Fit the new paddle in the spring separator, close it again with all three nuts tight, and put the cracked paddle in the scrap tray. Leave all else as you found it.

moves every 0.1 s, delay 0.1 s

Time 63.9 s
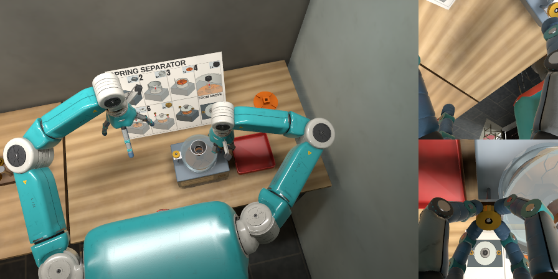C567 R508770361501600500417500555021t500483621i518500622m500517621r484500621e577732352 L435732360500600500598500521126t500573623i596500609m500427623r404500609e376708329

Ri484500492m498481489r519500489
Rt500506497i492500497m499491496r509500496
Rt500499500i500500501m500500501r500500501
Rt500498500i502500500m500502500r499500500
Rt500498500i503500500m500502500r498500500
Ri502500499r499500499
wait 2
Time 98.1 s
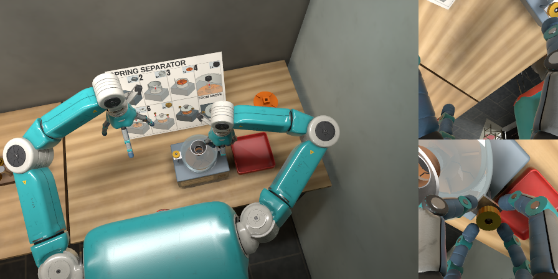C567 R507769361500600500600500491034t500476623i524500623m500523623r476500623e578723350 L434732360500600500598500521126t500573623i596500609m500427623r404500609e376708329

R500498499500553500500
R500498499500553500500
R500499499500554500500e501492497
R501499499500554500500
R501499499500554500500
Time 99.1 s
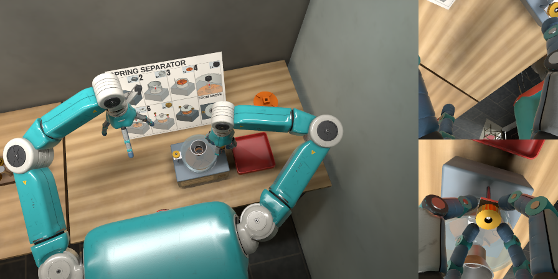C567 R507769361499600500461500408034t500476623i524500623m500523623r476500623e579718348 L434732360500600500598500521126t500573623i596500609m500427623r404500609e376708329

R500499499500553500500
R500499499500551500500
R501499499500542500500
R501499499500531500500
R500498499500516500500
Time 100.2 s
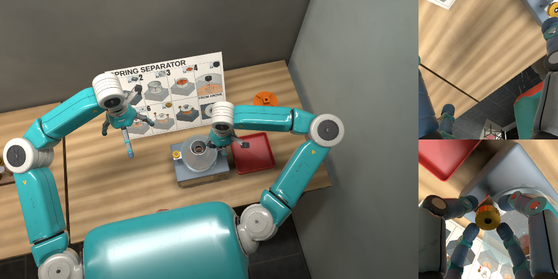C567 R507769361500600500402500480028t500479623i522500623m500521623r479500623e578715347 L434732360500600500598500521126t500573623i596500609m500427623r404500609e376708329

Ri495500500m500496500r505500500
Rt500498500i495500500m500501500r501500500
Rt500501499i499500499m500499499r502500499
Rt500509496i490500495m500489495r511500495
Rt500515493i481500489m500480490r520500489
Rt500517491i477500486m500477487r524500486
hold
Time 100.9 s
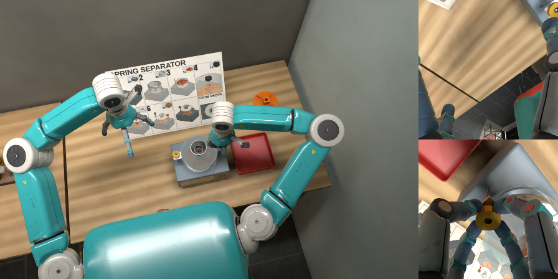C567 R507770361500600500402500480020t500483622i517500622m500517622r483500622e578715347 L434732360500600500598500521126t500573623i596500609m500427623r404500609e376708329

Ri478500488
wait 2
R499498499500492500500
R499498499500483500500
R500498499500474500500
R500498499500466500500e500500500
R500498499500457500500
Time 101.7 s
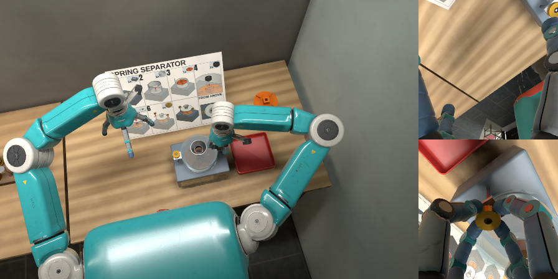C567 R507770361500600500412500452020t500483622i517500622m500516622r483500622e578716347 L434732360500600500598500521126t500573623i596500609m500427623r404500609e376708329

R500497499500452500500
R500497499500449500500
R500498499500448500500
R500499499500448500500
R500499499500449500500e501504501
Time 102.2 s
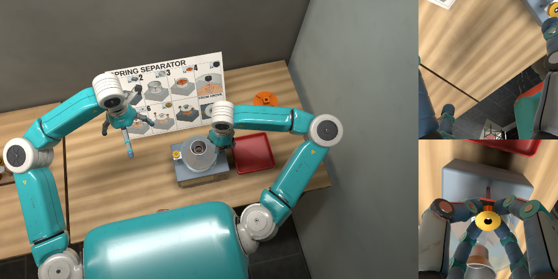C567 R507769361500600500483500401020t500483622i517500622m500516622r483500622e578719348 L434732360500600500598500521126t500573623i596500609m500427623r404500609e376708329

R500499499500449501500
R500498499500449500500
R500498500500448500500
R500498500500449500500
R500498499500449501500e499504501
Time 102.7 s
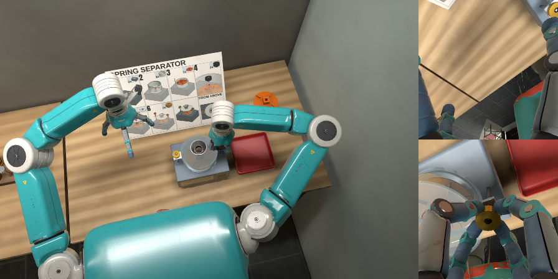C567 R507769361500600499564500423020t500483622i517500622m500517622r483500622e578721349 L434732360500600500598500521126t500573623i596500609m500427623r404500609e376708329

R500499499500448500500
R500499499501449500500
R499498499500449500500
R499498499500449500500e499504502
R500499500500448500500
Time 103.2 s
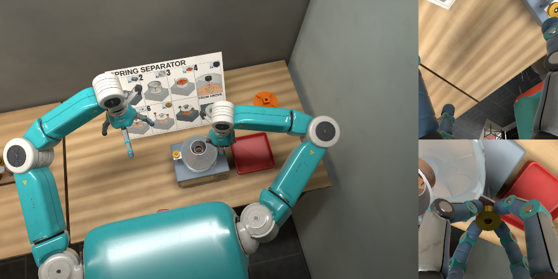C567 R507769361500600499599500516020t500483622i517500622m500517622r483500622e578724350 L435732360500600500598500521126t500573623i596500609m500427623r404500609e376708329

R500499500500448501500
R500499499500449500500
R499498499500449500500
R499499499500449500500e500503501
R500499499500448500500
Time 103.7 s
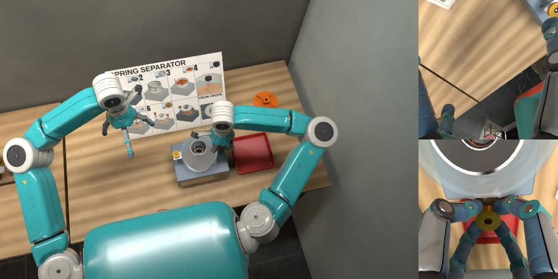C567 R507769361500600499544500590020t500483622i517500622m500517622r483500622e578727351 L434732360500600500598500521126t500573623i596500609m500427623r404500609e376708329

R500498499500449500500
R500498499500449500500
R500498499500448500500
R500499499500448500500
R500499499500451500500
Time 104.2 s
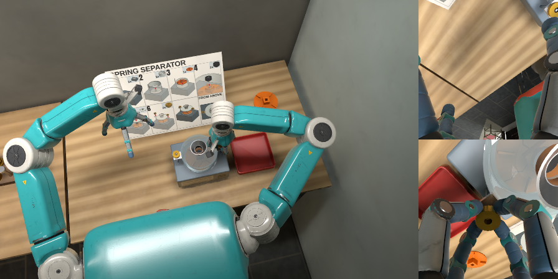C567 R507769361500600500452500587020t500483622i517500622m500517622r483500622e577731352 L434732360500600500598500521126t500573623i596500609m500427623r404500609e376708329

R500498500500459500500e499502500
R499497500500468500500
R500497499500482500500
R500498499
hold
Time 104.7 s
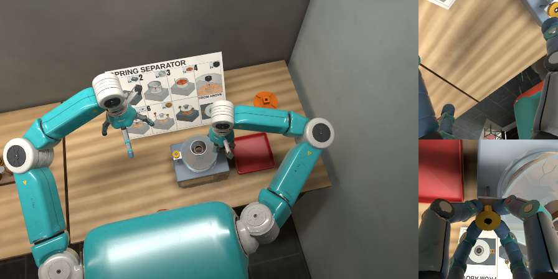C567 R507769361500600500412500547020t500483622i517500622m500517622r483500622e577732352 L434732360500600500598500521126t500573623i596500609m500427623r404500609e376708329

Rt500517491i479500488m501478487r522500487
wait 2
R500497499
R500495499
R500493499m501478487
R500492499m501478487
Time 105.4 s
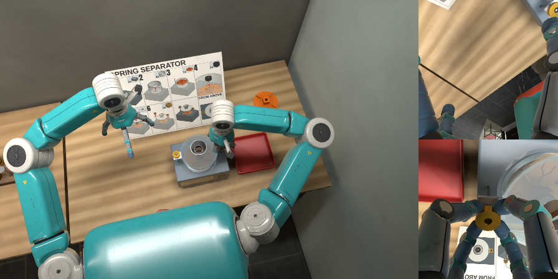C567 R507767361500600500412500548020t500483622i517500622m500517622r483500622e577731352 L434732360500600500598500521126t500573623i596500609m500427623r404500609e376709329

R500492498m501478487
R500492499m501478487
R500493499m501478487
R500493499m501478487
R500493499m501478487
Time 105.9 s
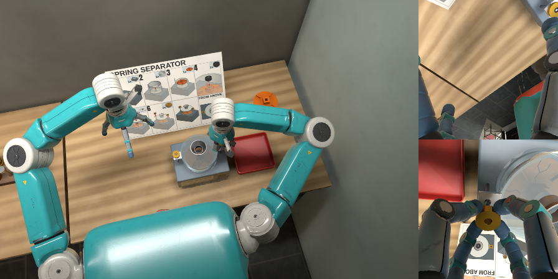C567 R507764361500600500412500548020t500483622i517500622m500517622r483500622e576730352 L434732360500600500598500521126t500573623i596500609m500427623r404500609e376709329

R500493499m502478487
R500493499m502478487
Rm502478487
Rm502478487
Rm502478487
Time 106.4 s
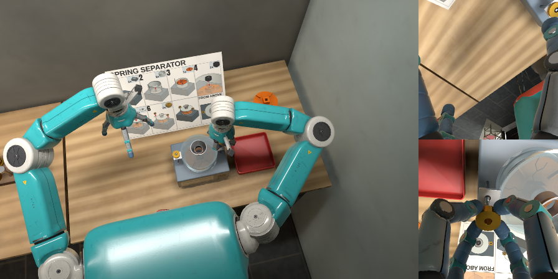C567 R507762361500600500412500548020t500483622i517500622m500517622r483500622e576729353 L434732360500600500598500521126t500573623i596500609m500427623r404500609e376708329

Rm502478487
R501498500m502478487
R504496502m502478487
R507495505500502500500m502478487r522501488
R509496508500503500500m502478487
R510498511501503500500m502478487
R512500514501503500500m502478487
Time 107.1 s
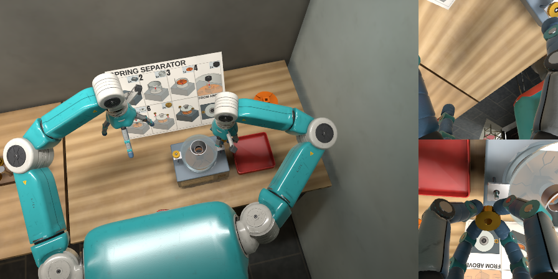C567 R511761365500600500414500550020t500483622i517500622m500517622r483500622e578729351 L434732360500600500598500521126t500573623i596500609m500427623r404500609e376708329

R513502516500504500500m502478487
R514504518500504500500m502478487
R514504519500504500500m502478487
R515505520501505500500i479501489m502478487
R516506521501505500500i479501489m502478487
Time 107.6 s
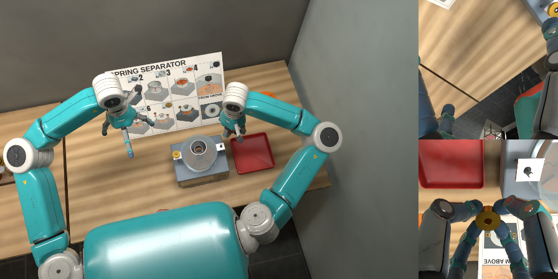C567 R518764375500600500418500557020t500483622i517500622m500517622r483500622e582730348 L434732360500600500598500521126t500573623i596500609m500427623r404500609e376709329

R516506522500505500500i479501489m502478487
R516506522500505500500m502478487r522501488
R517507523500506500500i479501488m502478487r522501488
R517509523501506500500i479501488m502478487r522501488
R515512523501505499500m502478487r522501488
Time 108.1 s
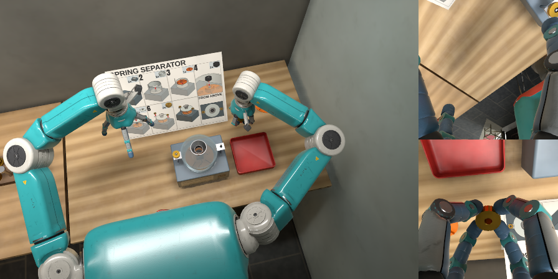C567 R527769387500600500424500565020t500483622i517500622m500517622r483500623e584733347 L434732360500600500598500521126t500573623i596500609m500427623r404500609e376708329

R514515521500505499500m502478487r522501488
R512519517500506500500m502478487r522501488
R510523513501506500500m502478487r522501488
R507524510501505500500m502478487r522501488
R505525507500505500500m502478487r522501488
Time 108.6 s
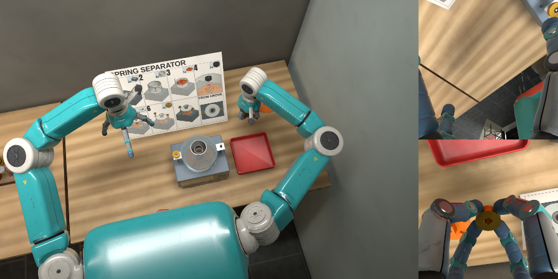C567 R533779396501600500431500572020t500483622i517500622m500517622r483500623e584736347 L434732360500600500598500521126t500573623i596500609m500427623r404500609e376708329

R503525504500505500500m502478487r522501488
R501524501501504500500m502478487r522501488
R500521499501504500500m502478487r522501488
R500519499500504500500m502478487r522501488
R500517499500504500500m502478487r522501488
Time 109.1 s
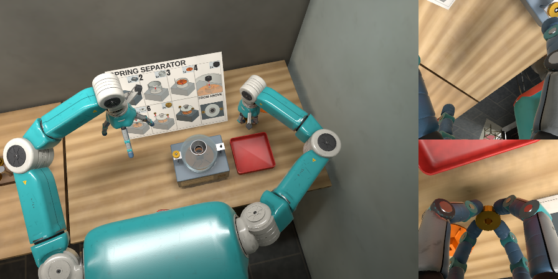C567 R534793398501600500437500578020t500483622i517500622m500517622r483500623e585743346 L434732360500600500598500521126t500573623i596500609m500427623r404500609e376708329

R499515499500503500500i479501489m502478487r522501488
R500513499500502500500i479501489m502478487r522501488
R501509499500502501500i479501489m502478487r522501488
R501504499i479501488m503478486r522501487
Ri479501488m503478486r522501487
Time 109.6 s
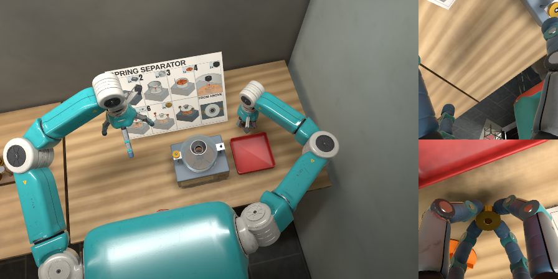C567 R534800398500600500441500581020t500483622i517500623m500517622r483500623e585746346 L434732360500600500598500521126t500573623i596500609m500427623r404500609e376709329

Ri479501488m503478486r522501487
Ri479501488m503478487r522501487
Ri479501488m503478487r522501487
R500500499i479501488m503478487r522501487
R500502499i479501488m503478487r522501487
R500504499i479501488m503478487r522501487
R501504500i479501488m503478487r522501487
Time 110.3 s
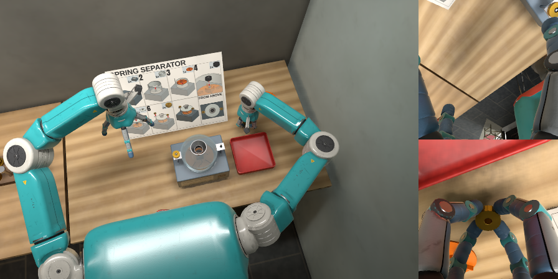C567 R534801398500600500441500581020t500483622i517500623m500516622r483500623e585746346 L434732360500600500598500521126t500573623i596500609m500427623r404500609e376708329

R501503500i479501488m503478487r522501487
R500503499i479501488m503478487r522501487
R500502499i479501488m503478487r522501487
R500501499i479501488m503478487r522501487
R500501499t501517490i479501488m503478487r522501487
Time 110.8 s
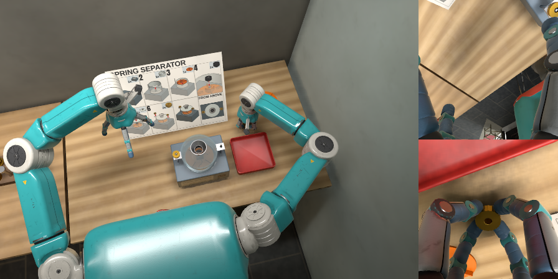C567 R534803398500600500441500581020t500483622i517500623m500516622r483500623e585748346 L434732360500600500598500521126t500573623i596500609m500427623r404500609e376708329

R500501499t501517490i479501488m503478487r522501487
R500501499t501517490i479501488m503478487r522501487
R500501499i479501488m503478487r522501487
R500501500i479501488m503478487r522501487
R500501500i479501488m503478487r522501487
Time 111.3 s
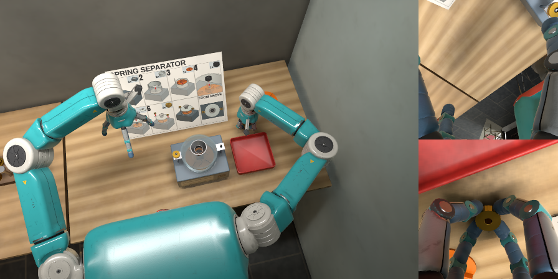C567 R534805398500600500441500581020t500483622i517500623m500516622r483500623e585748346 L434732360500600500598500521126t500573623i596500609m500427623r404500609e376708329

R500501499i479501488m503478487r522501487
Ri479501488m503478487r522501487
R501500499i479501488m503478487r522501487
R501501500i479501488m503478487r521501487
Rt501517491i479501488m503478487r521501488
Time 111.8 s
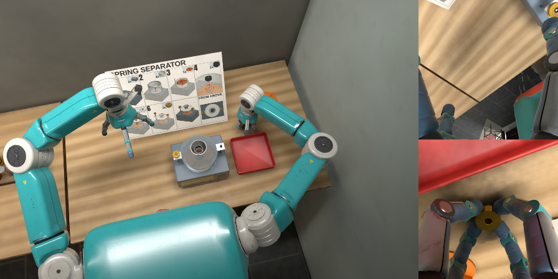C567 R534806398500600500441500580020t500483622i517500623m500516622r483500623e585749346 L434732360500600500598500521126t500573623i596500609m500427623r404500609e376708329

R500500500t501517491i479501488m503478487r521501488
R500500499i479501488m503478487r521501488
R500501499t501517490i479501488m503478487r521501488
R500501499t501517490i479501488m503478487r521501488
R500501499t501517490i479501488m503478487r521501488
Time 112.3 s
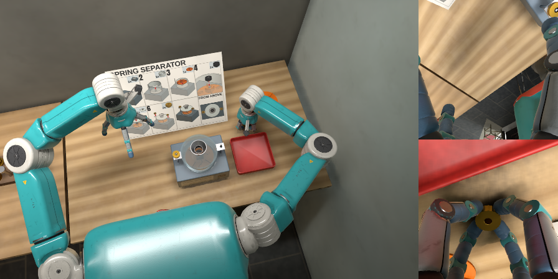C567 R534807398500600500441500581020t500483622i517500623m500516622r483500622e585749346 L434732360500600500598500521126t500573623i596500609m500427623r404500609e376708329

R500500499t501517490i479501488m503478487r521501488e499498501
R500500499t501517490i479501488m503478487r521501488e500498500
R500500499t501517491i479501488m503478487r521501488e500499500
R501502499t501517491i479501488m504478487r521501488
R500498499i479501488m504478487r521501488
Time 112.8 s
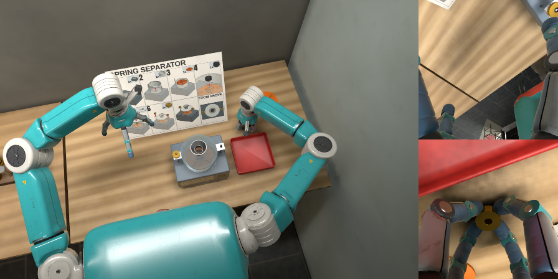C567 R534808398500600500441500581020t500483622i517500622m500516622r483500622e585749346 L434732360500600500598500521126t500573623i596500609m500427623r404500609e376708329

Rt501517490i479501488m504478487r521501488
Rt501517490i479501488m504478487r521501488
Rt501517490i479501488m504478487r521501488
Rt501517490i479501488m504478487r521501488
Rt501517490i479501488m504478487r521501488
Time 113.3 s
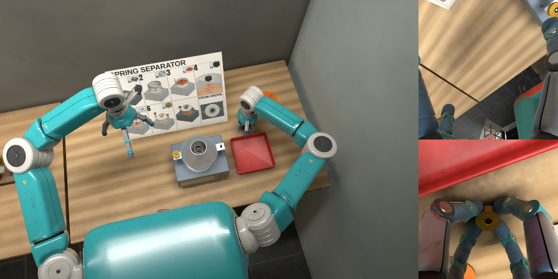C567 R534808398500600500441500581020t500483622i517500622m500516622r483500622e584749346 L434732360500600500598500521126t500573623i596500609m500427623r404500609e376708329

R501499499t501512494i485501493m502484492r515501493
Rt500504498i495500498m501495498r505500498
Rt500499500i501500500m500501500r499500500
Rt500498500i502500500m500502500r498500500
Rt500497500i503500500m500503500r497500500
R500499499t500496500i505500500m500504500r495500500
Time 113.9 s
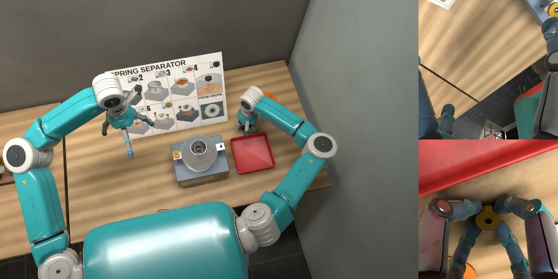C567 R534808398500600500441500580026t500480623i520500623m500519622r481500623e585749346 L434732360500600500598500521126t500573623i596500609m500427623r404500609e376708329

Rt500495500i506500500m500505500r493500500
Ri506500500r493500500
Ri506500500r494500500
Ri503500501m500502501r495500501
Rt500499501i500500501
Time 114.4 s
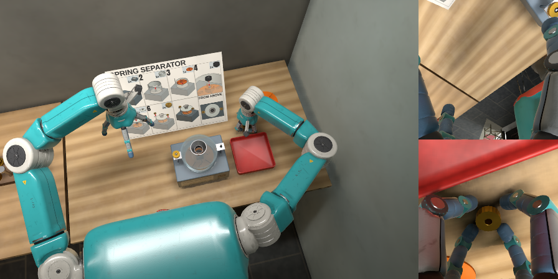C567 R534808398500600500441500580036t500475623i526500623m500525623r473500623e585749346 L434732360500600500598500521126t500573623i596500609m500427623r404500609e376708329

Rr498500501
Ri499500500
hold
Rr501500500
hold
Li496500503r504500503
Rr501500500 Li489500508r511500508
Rr501500500 Li482500512r518500512
Rr502500500 Li481500511r519500511
Rt500500499
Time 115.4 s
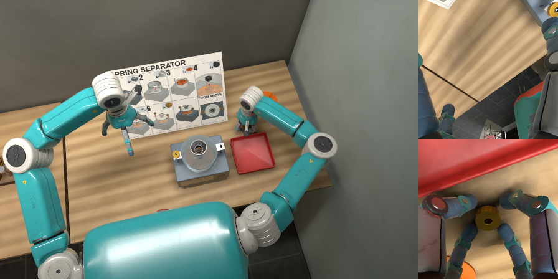C567 R534808398500600500441500581037t500475623i525500623m500525623r474500623e585749346 L434732360500600500598500521126t500573623i581500619m500427623r419500619e376708329

Rr501500500
hold
hold
R501498499t500500501 L502499499500502500500t500495500i494500500m500505500r506500500
R501496499 L503499499500504500500t500488500i487500500m500512500r513500500e500496498
R500494500 L503499498500506500500t500488500i488500500m500512500r512500500e500493497
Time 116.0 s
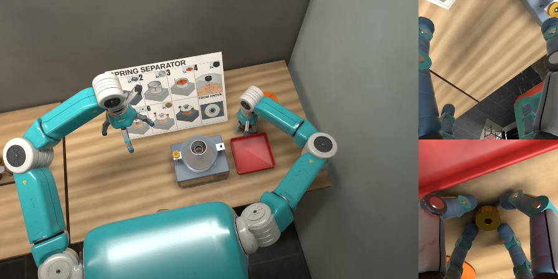C567 R534808398500600500441500581037t500475623i525500623m500525623r475500623e585748346 L435732360500600500598500519126t500570623i570500623m500430623r430500623e376708329

R500492500 L503499498500507500500t500490500i489500500m500511500r511500500
R500492499 L504500498500508500500t500494500i489500500m500511500r511500500e501495498
R500493499 L505500499500508500500t500495500i488500500m500511500r512500500e502493498
R500492500 L506500498500508500500t500496500i489500500m500511500r511500500e502492497
R499491500 L506501498500509500500t500494500i489500500m500511500r511500500e502493497
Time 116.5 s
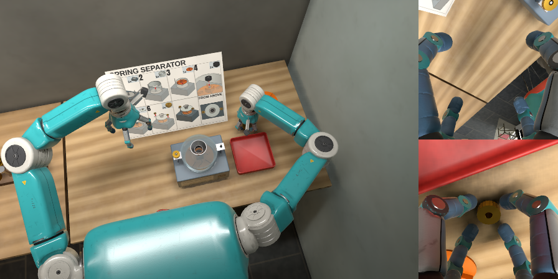C567 R534805398500600500441500580037t500475623i525500623m500525623r475500623e585747346 L437733359500600500600500507096t500556624i553500623m500447624r447500623e377705328

R499491500 L506501498500510500500t500493500i488500500m500511500r512500500e502491496
R500491499 L506501497501511500500t500492500i488500500m500512500r512500500e501490495
R500490499 L506501497501511500500t500491500i488500500m500512500r512500500e503490496
R500490499 L506500498500511500500t500491500i488500500m500512500r512500500e503495498
R500489500500504500500 L507500498500512500500t500490500i488500500m500512500r512500500e505495499
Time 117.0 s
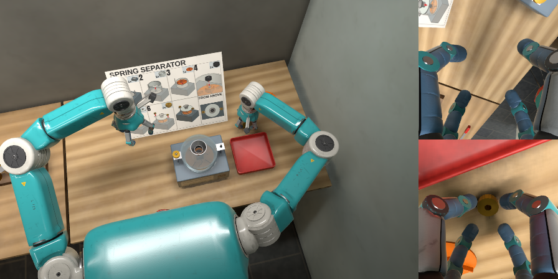C567 R534800398500600500441500580037t500475623i525500623m500525623r475500623e585745346 L440734358500600500599500486067t500544624i535500623m500465624r465500623e379700326

R501489500500508499500 L508501498500513500500t500488500i494500500m500506500r506500500e505494498
R501488499500512500500 L508501498500513500500t500487500i495500500m500506500r505500500e505496499
R500488499500515500500 L508501498500513500500t500492499i498500499m500503499r502500499
R500489499500516500500 L507501498500514500500t500490497i483500494m500517494r517500494
R500488499500516500500 L507501498500514500500t500496500i499500500m500501500r501500500
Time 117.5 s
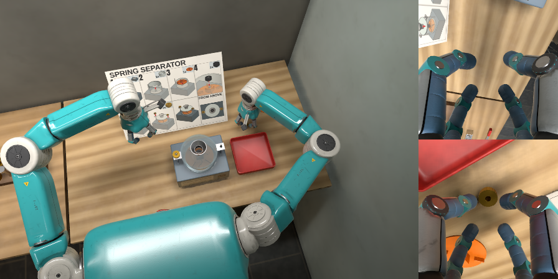C567 R534795398500600500455500589037t500475623i525500623m500525623r475500623e585743346 L444735358500600500594500465042t500529624i526500623m500474624r474500623e381698326

R500488498500517500500 L508501497500514500500t500491497i489500496m500511496r511500496
R500487497500517500500 L509502497500515500500t500500501i507500502m500493502r493500502
R500487497500517500500 L509502497500515500500
R500487497500518500500 L509502497500515500500
R500487496500518500500 L508502497500516500500
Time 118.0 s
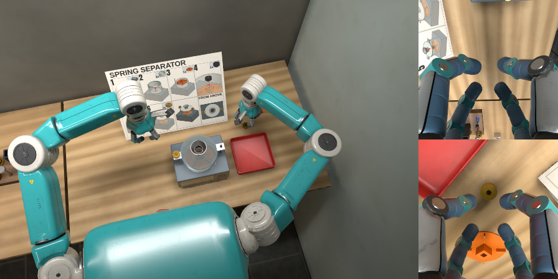C567 R534789397500600500488500599037t500475623i525500623m500525623r475500623e585740346 L448737357500600500579500439033t500524623i522500622m500477622r478500622e385701328

R500487496500518500500 L508502497500516499500
R500487496500519500500 L509502498500516500500
R500487496500519500500 L510502498500516500500
R500487495500519500500 L511502497500516500500
R499487495500519500500 L510502497500516500500
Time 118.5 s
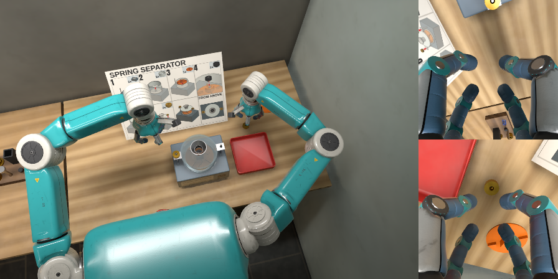C567 R534783396500600500520500598037t500475623i525500623m500525623r475500623e586738346 L453739356500600500559500419036t500524623i525500623m500475623r475500623e388703329

R499487494500519500500 L509502497500517500500
R499487494500519500500 L509502497500517500500
R500487493500519500500 L508502497500516500500
R499487492500519500500 L509503497500516500500
R499488492500519500500 L509503497500517500500e506498499
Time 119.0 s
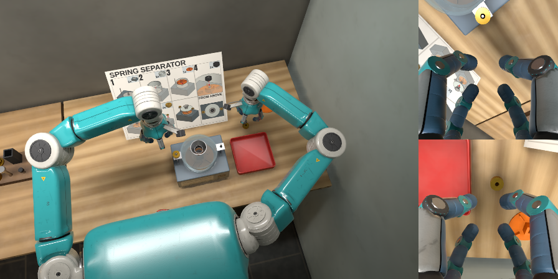C567 R534776393500600500556500583037t500475623i525500623m500525623r475500623e586735345 L458741355500600500529500404036t500524623i525500623m500475623r475500623e393705331

R499488492500519500500 L508503498500517500500e505493497
R500488492500519500500 L508503498501516500500e505497499
R499489492500519500500 L509504498501516499500e507502502
R499490492500519500500 L508506498500516499500
R499490491500518500500 L507505498500516500500
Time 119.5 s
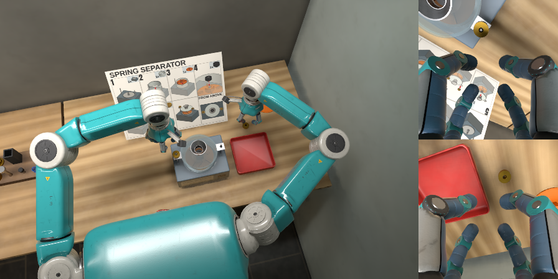C567 R533771389500600500580500561037t500475623i525500623m500525623r475500623e587732344 L462743354500600500501500400036t500524623i525500623m500475623r475500623e396704331

R500491490500518500500 L507505498500516500500
R500492490500518500500 L507505498500515500500
R500492491500518500500 L505506498500515500500
R499492491500517500500 L504506498500515500500
R499491491500517500500 L504506498500515500500
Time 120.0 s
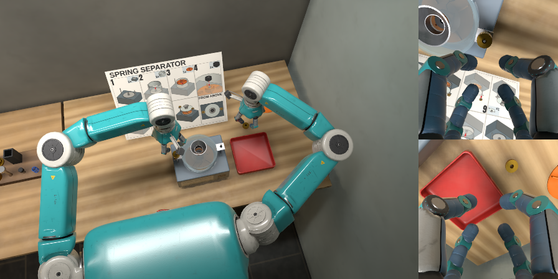C567 R532767384500600500596500527037t500475623i525500623m500525623r475500623e589730342 L466747354500600500470500405036t500524623i525500623m500475623r475500623e398708332

R499491491500517500500 L504507498500514500500
R499491491500516500500 L503507498500514500500
R499492491500515500500 L502506499500514500500
R499492492500515500500 L502506499500513500500
R499492492500515500500 L502507498500512500500
